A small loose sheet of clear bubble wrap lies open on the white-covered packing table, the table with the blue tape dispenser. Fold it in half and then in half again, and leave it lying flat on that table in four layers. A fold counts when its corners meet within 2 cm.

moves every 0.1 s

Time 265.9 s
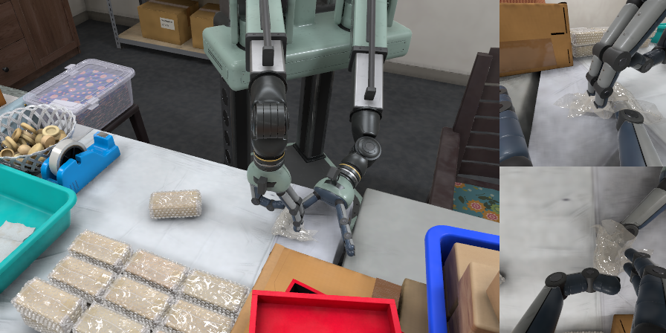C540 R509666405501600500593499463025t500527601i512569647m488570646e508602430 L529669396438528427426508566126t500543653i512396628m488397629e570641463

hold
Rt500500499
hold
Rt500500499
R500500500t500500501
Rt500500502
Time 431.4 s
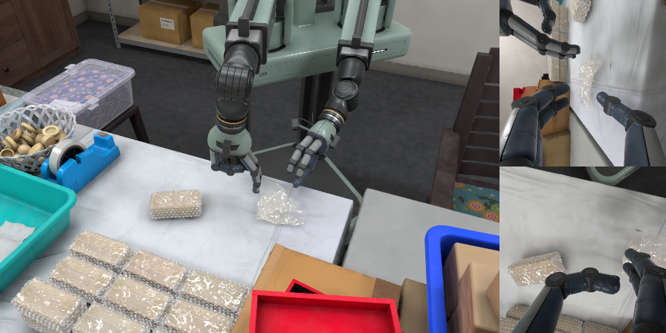C540 R486656422490599501599510487025t500527602i512569647m488569647e496594446 L526658427447541426517591538040t500529646i512473647m488472647e565623495

hold
Rt500499497
hold
R499501503499498500500 L499496499502503501500
R495504507499494499500 L497493497506508502500
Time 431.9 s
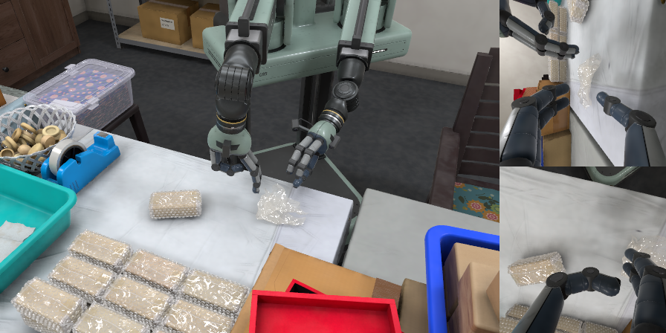C540 R486656423490599501599510488026t500526599i512569647m488569647e496594446 L526658427446541427518591538040t500529646i512473647m488472647e565623495

R492507512500491499500 L496489495511512503500
R490509514500488498500 L496489495514514503500
R489510516500487498500t500500501 L496488494515514503500
R489510516500487498500 L495489495515515503500
R490508513500490499500 L493491494515515502500
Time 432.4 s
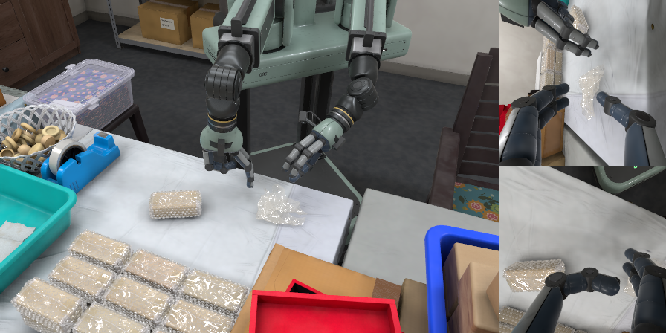C540 R482660428492600499600508504026t500526600i512569647m488569647e492597453 L523654426432550447522584550040t500529646i512473647m488472647e569617483

L490496494514516500500
R498502504500497500500 L488499494514516499500
L486502494513517498500
Rt500501501 L485502494513517497500
R500499500 L485503494513517497500
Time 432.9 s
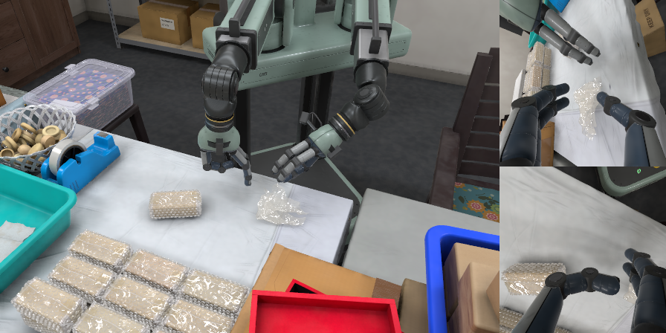C540 R481661430493600499599507508025t500527601i512569647m488569647e490598455 L518654424424559474536573558040t500529646i512473647m488472647e569613466

L485502494513517496500
Rt500500501 L484503494513517497500
Rt500500502 L484503494513517497500
Rt500500501 L484503493513517497500
Rt500500498 L487502494511514497500
